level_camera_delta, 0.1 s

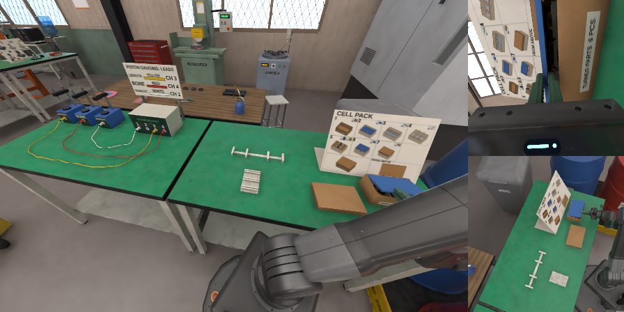R 630 514 343, 16 24 96, -5 97 -23, 7. Base. Camera 602, 0 68 73, 100 0 0

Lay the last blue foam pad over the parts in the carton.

R500499502500499500513 B500500500
